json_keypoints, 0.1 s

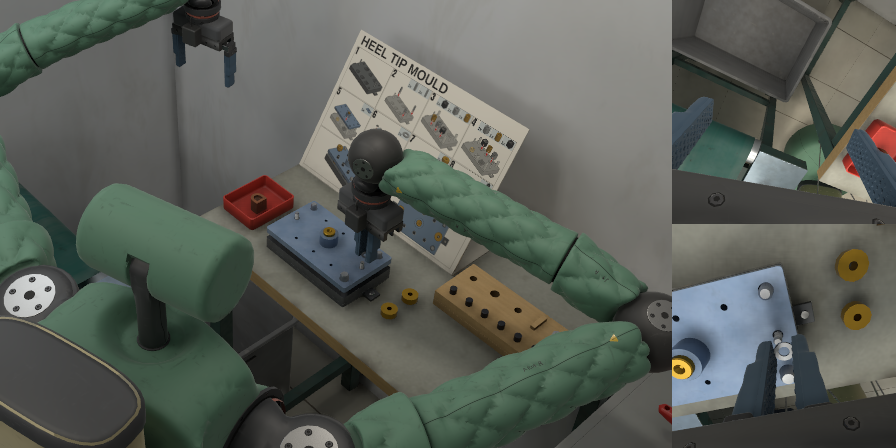R 549 -45 91, 0 -1 -100, -24 -97 1, 14. L 719 439 183, 1 0 -100, 0 -100 0, 110. Camera -594 -631 1283, 65 37 -66, 54 -84 6
{"right": {"points": [549.0, -44.0, 210.9, 553.2, -28.2, 90.8, 545.0, -61.6, 91.0]}, "left": {"points": [718.2, 439.5, 303.2, 719.2, 374.4, 183.2, 719.1, 504.4, 183.1]}}

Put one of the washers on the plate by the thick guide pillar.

{"right": {"points": [548.8, -39.8, 199.6, 552.1, -24.2, 79.6, 544.5, -54.9, 79.5]}, "left": {"points": [718.3, 439.1, 303.0, 719.4, 374.2, 183.0, 719.2, 504.2, 183.0]}}
